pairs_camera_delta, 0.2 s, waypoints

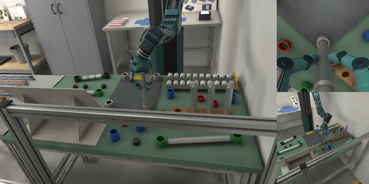R 26 -26 990, 13 83 54, 99 -13 -5, 21, tips 0 -17 152, 17 10 152, -17 10 152. Base. Camera 664, -11 -83 -54

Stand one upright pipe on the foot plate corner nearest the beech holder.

position x=+2 y=+12 z=+8 rotation rx=-0.1 ry=+0.0 rz=+0.1 grip=-15 thumb thumb_x=+0 thumb_y=+15 thumb_z=-8 index index_x=-22 index_y=-11 index_z=-13 middle middle_x=+22 middle_y=-11 middle_z=-12 | base forward=+0 left=+0 turn_left=+0.0
